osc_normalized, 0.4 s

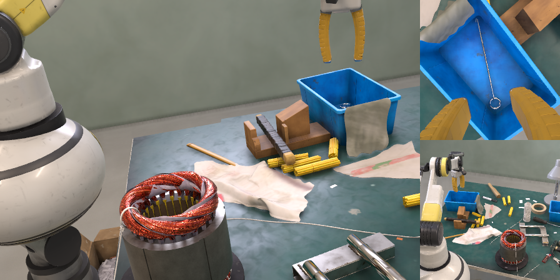R 650 -407 161, 0 0 -100, -43 90 0, 51. Camera -391 -942 543, 64 63 -43, 64 -76 -15

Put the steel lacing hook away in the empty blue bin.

[-0.001, -0.005, 0.037, 0.000, 0.000, 0.000, -0.26]
